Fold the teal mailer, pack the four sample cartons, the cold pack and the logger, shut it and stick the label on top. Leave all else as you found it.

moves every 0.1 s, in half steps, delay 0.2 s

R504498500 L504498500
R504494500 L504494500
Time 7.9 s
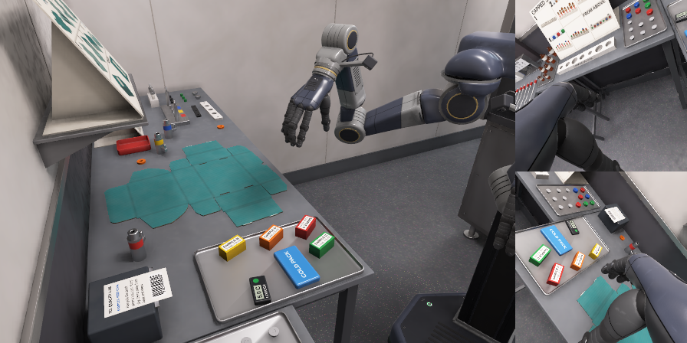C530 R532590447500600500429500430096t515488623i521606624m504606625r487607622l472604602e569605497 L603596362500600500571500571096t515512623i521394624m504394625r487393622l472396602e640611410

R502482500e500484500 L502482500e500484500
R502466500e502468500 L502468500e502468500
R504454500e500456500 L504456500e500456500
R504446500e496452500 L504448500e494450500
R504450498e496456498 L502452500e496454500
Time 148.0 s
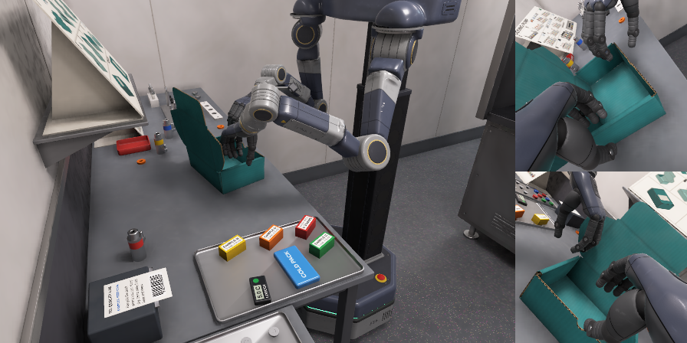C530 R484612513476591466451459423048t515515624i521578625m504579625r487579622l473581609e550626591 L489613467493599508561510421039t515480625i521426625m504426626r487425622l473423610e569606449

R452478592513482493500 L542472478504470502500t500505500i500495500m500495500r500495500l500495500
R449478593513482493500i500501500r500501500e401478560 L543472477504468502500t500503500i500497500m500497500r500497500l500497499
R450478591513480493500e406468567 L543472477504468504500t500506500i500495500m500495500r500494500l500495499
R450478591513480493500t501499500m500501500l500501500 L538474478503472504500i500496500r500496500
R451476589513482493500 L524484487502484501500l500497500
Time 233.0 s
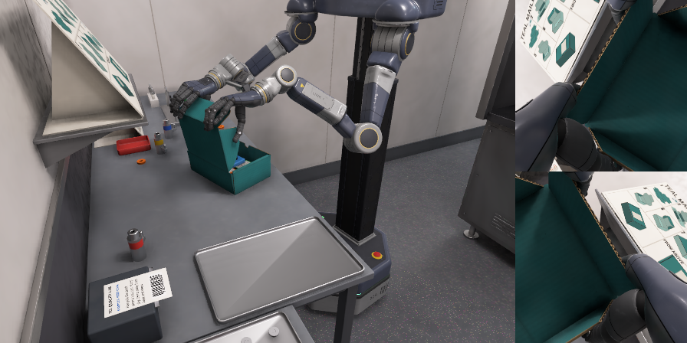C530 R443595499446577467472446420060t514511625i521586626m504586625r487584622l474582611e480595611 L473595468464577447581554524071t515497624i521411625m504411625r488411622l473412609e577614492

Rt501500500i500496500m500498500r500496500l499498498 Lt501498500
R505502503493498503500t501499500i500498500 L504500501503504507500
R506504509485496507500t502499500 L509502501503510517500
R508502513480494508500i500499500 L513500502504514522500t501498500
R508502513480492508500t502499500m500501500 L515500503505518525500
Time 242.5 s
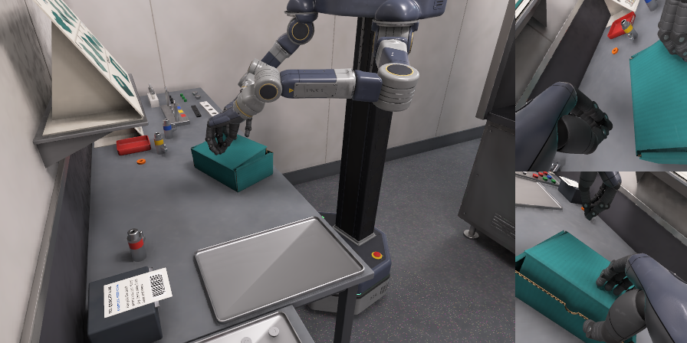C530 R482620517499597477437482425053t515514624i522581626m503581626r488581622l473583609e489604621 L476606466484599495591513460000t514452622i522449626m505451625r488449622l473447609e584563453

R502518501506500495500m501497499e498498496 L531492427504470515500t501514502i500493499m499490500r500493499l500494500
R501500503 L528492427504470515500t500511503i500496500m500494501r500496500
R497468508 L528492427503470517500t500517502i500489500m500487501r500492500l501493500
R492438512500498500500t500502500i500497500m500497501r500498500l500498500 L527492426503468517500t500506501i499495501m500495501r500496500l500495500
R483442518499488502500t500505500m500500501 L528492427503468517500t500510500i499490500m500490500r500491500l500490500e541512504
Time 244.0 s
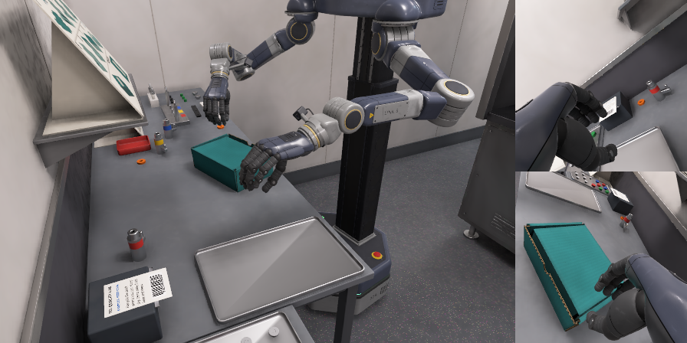C530 R466610531507599490486491401028t516528624i521569625m504572625r488569622l473571609e481590633 L498599402452584474573555542042t515481624i521425626m504425625r488424622l472422610e614577455

R471492528503464502500t499497502i500499501m500494501r500495500l500495500 Le496502499
R470492530501466503500t499500501i500497501m500496501r500496500l500496500 L503498499500498500500
R470492530501466503500t500502500i500496500m500496500r500495500l500495500
R471494528503466502500t500504500i500495500m500495500r500496500l500496500 L501498503
R469494527503466502500t500504500i500494500m500495500r500495500l500495500
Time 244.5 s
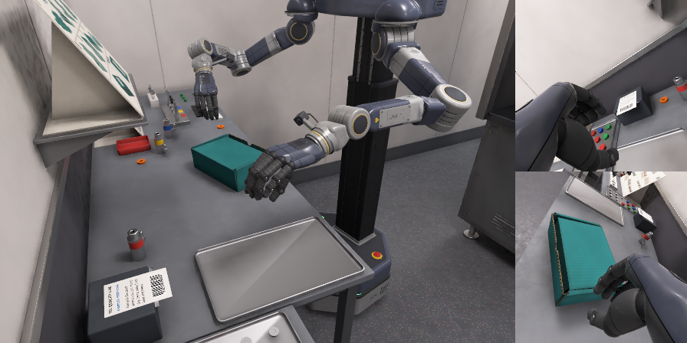C530 R458608539508599494519492402019t515530624i521564626m504565625r488563622l473564609e477585632 L500598397451582471566557548051t514486624i521420626m504420625r488420622l472418610e614579456

R469492527502464504500m500495500r500496500l500496500
R473492525501468503500t500504500i500496500m500495500e481468482
R486496517502480501500t500502499i500498499m500499499
R497498508t501509497i500494498m500498499
Rt500502500i500499500m500499500
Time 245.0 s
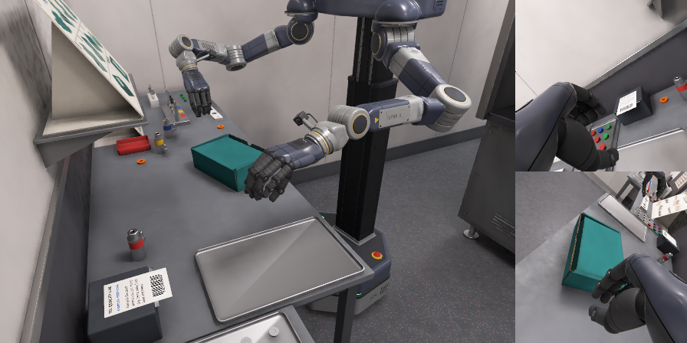C530 R450606545507600498547495412007t515535624i521557625m504558625r488557622l473559609e473578628 L500598397451582471566557548051t514486624i521420626m504420625r488420622l472418610e614579456

Rt500504499i500498499m500498500
Rt501509497i500495498m500497499
Rt502517494i500491497m500495498
R501500503t501512495i500493498 L501498503
Rt501508497i499494498m500498499 L501496503
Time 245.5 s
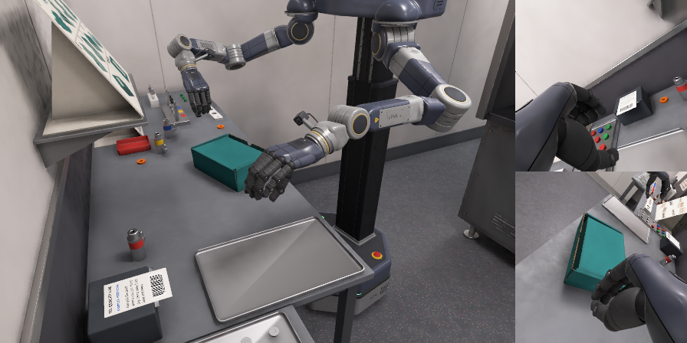C530 R450606545507600498547495412000t516544622i521553624m504554624r488557622l473559609e473578628 L500598397451582471566557548051t514486624i521420626m504420625r488420622l472418610e614579456

Rt499492503i499503501m500503502
Rm500504502
L501498503
Rt500497501
Lt501502500i500498500
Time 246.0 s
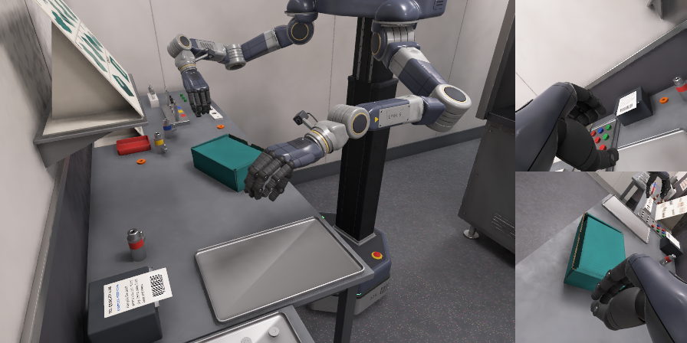C530 R450606545507600498547495412004t514538624i521556625m504556625r488557622l473559609e473578628 L500598397451582471566557548051t514486624i521420626m504420625r488420622l472418610e614579456

Lt501507501i499492501m500511495r500506498l500501500
Lt500516501i496483500m501527480r501526487l502517498
Lt500521499i495479498m502533462r502537468l506537484
Lt500519497i495483497m502523457r502532453l507541462
Lt500512498m501510470r502516462l503525456
Li499496499l501508468
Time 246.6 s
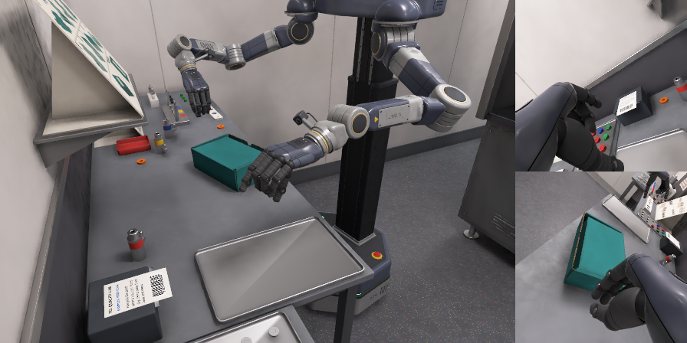C530 R450606545507600498547495412004t515537624i521556626m504557625r488557622l473559609e473578628 L500598397451582471566557548066t515507624i516398625m506454589r489457590l478454594e614579456

Lm500501495l500500488
Lr500499495l501500495
Ll500499497
Lr500500498l501500498
Lr500500499l500499499 B504506496
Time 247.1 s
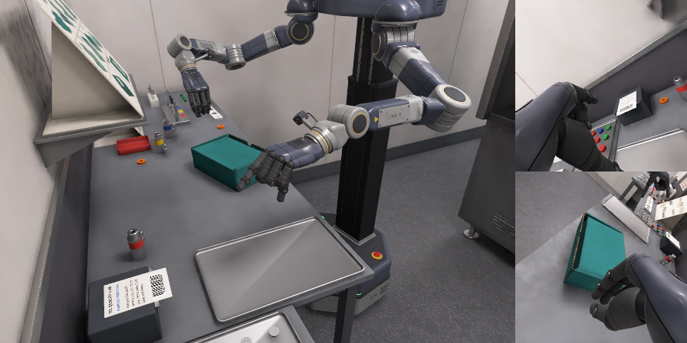C530 R450606545507600498547495412004t515537624i521556626m504557625r488557622l473559609e473578628 L500598397451582471566557548072t515512623i515394624m506456574r490460567l479462561e614579456

B512516488
B522528480
B529537475
R500500488 L500508488 B533543471
B534545469
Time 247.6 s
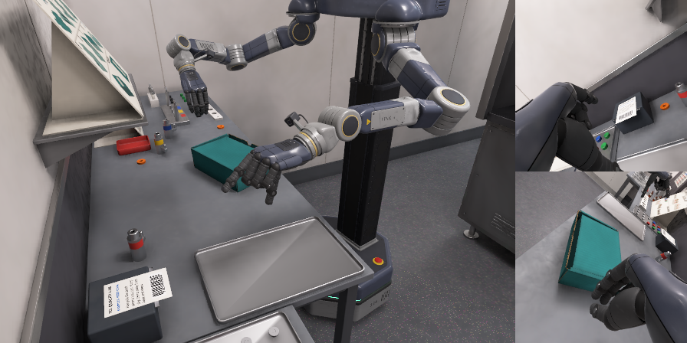C530 R447606540507600497542495409004t515537624i521556626m504557625r488557622l473559609e475578619 L489598389449582473569557544072t515512623i515394624m506456574r490460566l479461560e606579441

B533542471
B528536475
B521527481
B512516488
R503498508
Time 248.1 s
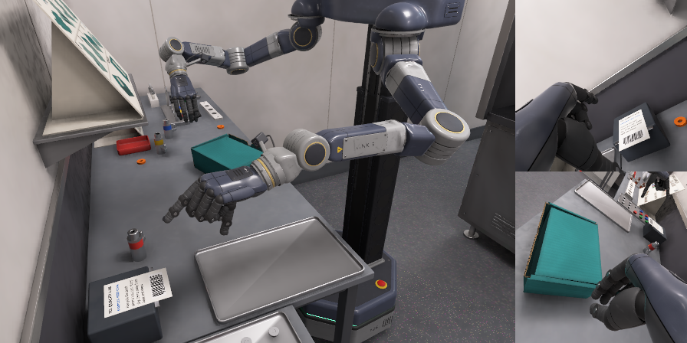C530 R442606526507600498532496405004t515537624i521556626m504557625r488557622l473559609e478578604 L468599371447582479573557537072t515512623i515394624m506456574r490460566l479461560e590579413

hold
hold
hold
R498502495500500500500
hold
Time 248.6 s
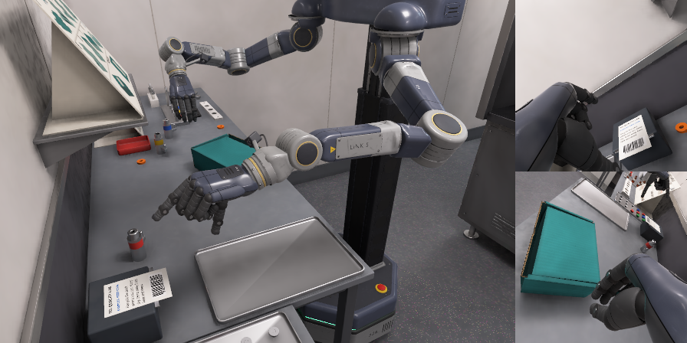C530 R442606527507600497532495405004t515537624i521556626m504557625r488557622l473559609e478578604 L467598372446582479573557536072t515512623i515394624m506456574r490460566l479461560e589579412

hold
hold
hold
hold
hold
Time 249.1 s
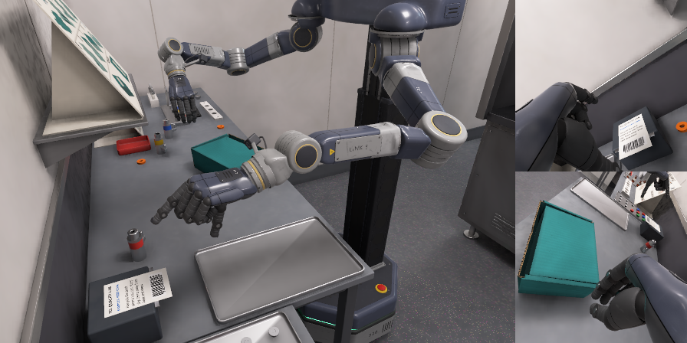C530 R441606526507600497532495405004t515537624i521556626m504557625r488557622l473559609e478578603 L466598371446582479573557536072t515512623i515394624m506456574r490460566l479461560e589579411

hold
hold
hold
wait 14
L494512499500496500500t500492502i500508502
L486524498500492500500t500486502i500514502
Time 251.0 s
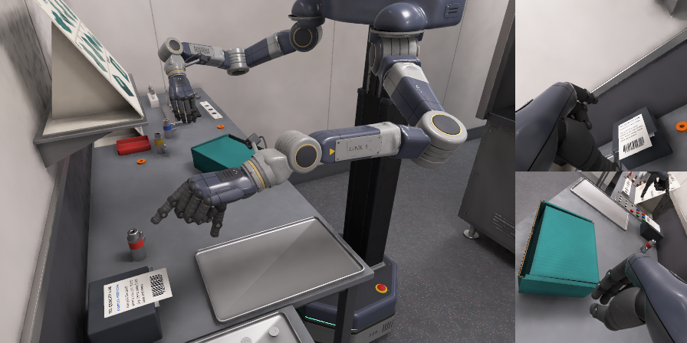C530 R441606526507600497532495405004t515537624i521556626m504557625r488557622l473559609e478578603 L466598371447582479573557537072t515512623i515394624m506456574r490460566l479461560e589579411

L481528498500492500500t500484501i500516501
L479526497500490500500t500488500i500512500
L474528494499488502500t500491500i500510500
L468532492497486501500t500488500i500512500
L468548492498488499500t500487500i500512500
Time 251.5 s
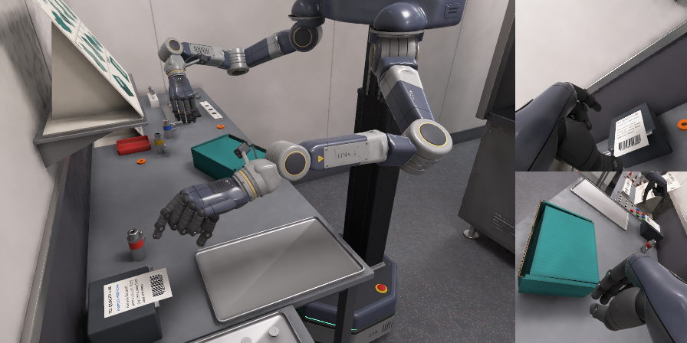C530 R441606526507600497532495405004t515537624i521556626m504557625r488557622l473559609e478578603 L461605370448582476570557542046t515495625i515412625m506456574r490460566l479461560e580587416

L475560493500492500500i500511500
L486542496t500491500i500505500
Lt500497500i500505500
Lt501494499i501509498m500500499r500500499l500500499
Lt500498500i499503500m500500501l500501500
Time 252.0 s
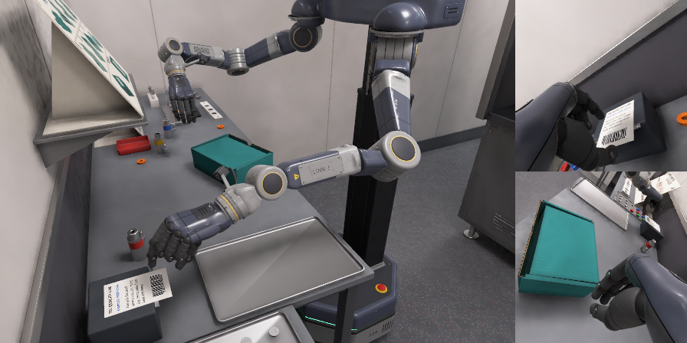C530 R441606526507600497532495405004t515537624i521556626m504557625r488557622l473559609e478578604 L454617368450582471567557547023t515480625i515427626m506456574r490460566l479461560e572594421

Lt500492499i500507499m500500499l500500499
Lt501483496i501514496m500500497r500500497l500500498
L503498499500504500500t500501500i500498500m500500501r500500501l501500500
L503498495500514500500t500505501m500500502r500500501
L506498492500516500500m500500502
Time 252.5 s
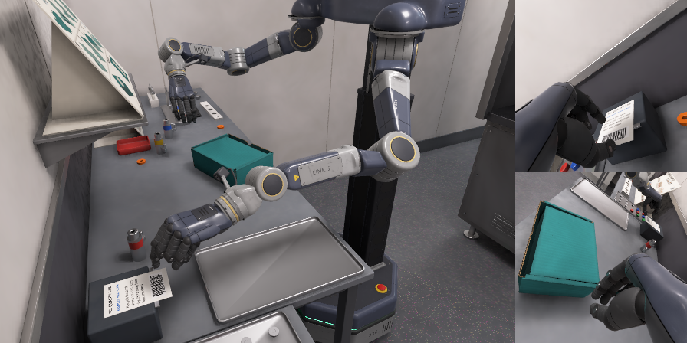C530 R441606526507600497532495405004t515537624i521556626m504557625r488557622l473559609e478578603 L455617368450582472567557547004t516467623i516440623m506456572r490460564l478461558e572593420

L509498491500512500500l500500501
L504498495500510500500
L497500505500510500500e485410471
L499502506500508500500e470392475
L511496492e469400486
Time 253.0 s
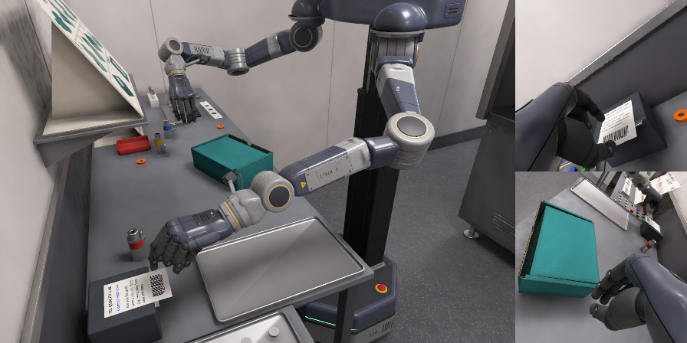C530 R441606526507600497532495405004t515537624i521556626m504557625r488557622l473559609e478578604 L455617366447582478572557538018t515476624i515430625m506456574r490460566l479461560e574573410

L512492488e480446495
L506496501e491482500
Le491496500
Le493498501
Le493500501
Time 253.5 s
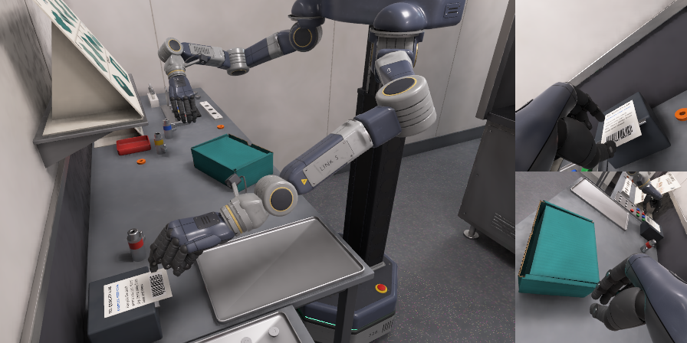C530 R441606526507600497532495405004t515537624i521556626m504557625r488557622l473559609e478578604 L456617364446582479573558536018t515476624i515430625m506457574r490460566l479461560e570559408

L503500504e497504501
Le497506501
hold
hold
L500512504
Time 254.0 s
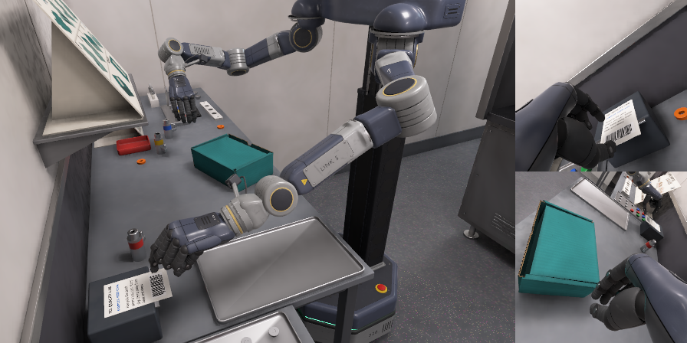C530 R441606526507600497532495405004t515537624i521556626m504557625r488557622l473559609e478578604 L456617364447582479573557536018t515476624i515430625m506457574r490460566l479461560e570560408

L496530505t500499500i500501500
L491534505t500495499i500503499l500500499
L488528501t500497500i500501500l500500499
L484518497t500497500i500501500
L480506495t500495499i500505500m500500498r500500498l500500499
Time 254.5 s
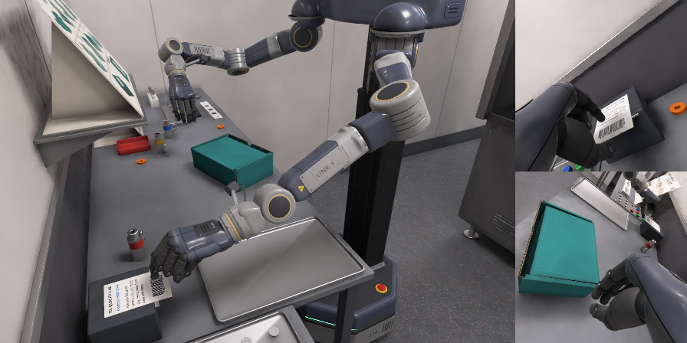C530 R441606526507600497532495405004t515537624i521556626m504557625r488557622l473559609e478578603 L454623364447582479573557536015t515474624i516432625m506457574r490460566l479461559e565562410

L487494499t500496500i500503500m500500501r499500500l500500501
L501488503i500505500m500500501r500500501
L508490506t500498501i500506501r500500501
L511492505t500497500i500503500
L509496504t500496500i500505500
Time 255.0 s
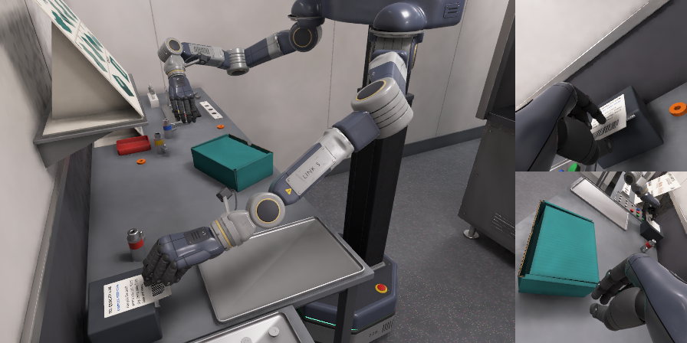C530 R441606526507600497532495405004t515537624i521556626m504557625r488557622l473559609e478578604 L451624364446582479573557536008t515469624i516435625m506457574r490460566l478461560e561561411

L506496507t500495500i501506500
L502494505i500504500
L501490503t500496500i501505500
L499490502t499495500i500506500
L501492503
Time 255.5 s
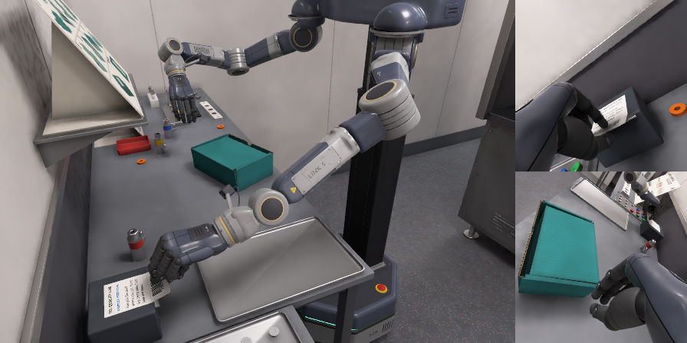C530 R441606526507600497532495405004t515537624i521556626m504557625r488557622l473559609e478578604 L452622364446582479573557536000t515464625i516443626m506457574r490460566l478461560e563561411

Lt500495500i500501500
Lt501496498i501506498m500500499l501500499
Lt501491496i502512495m500500497r500500497l501500497
Lt501488495i503517493
L503498504m500500497r500500497
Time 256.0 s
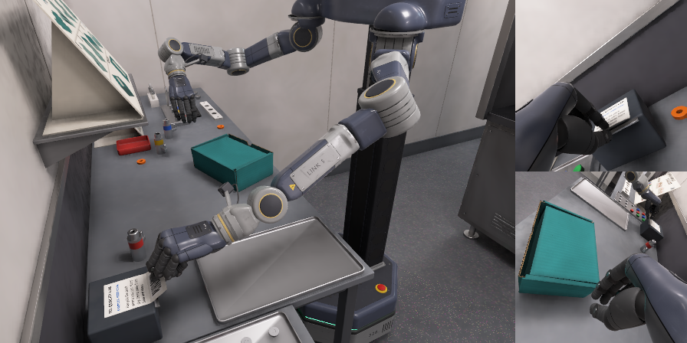C530 R441606526507600497532495405004t515537624i521556626m504557625r488557622l473559609e478578604 L452621364446582479573557536000t515460625i516445626m506457574r490460566l479461559e563561411

L501492503m500500497r500500497l501500497
L497484501m500500497r500500497
L501470503m500500497r500500497
L506456505m500500497r500500497l500500498
L516442508m500500497l500500498
